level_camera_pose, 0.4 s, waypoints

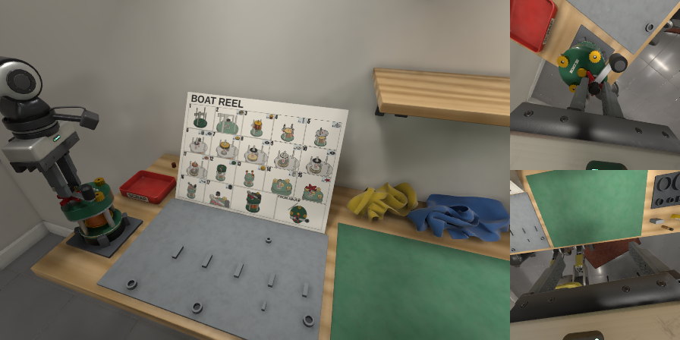R 396 118 159, 0 100 0, 97 0 -23, 110. L -372 315 386, 0 100 0, 5 0 -100, 24. Base. Head 13 36. Camera 481, 0 58 81, 100 0 0
R599530290500600500597500477110 L407579346500600500505500400024 B500500500 E500500

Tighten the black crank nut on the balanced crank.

L407579347500600500570500429000
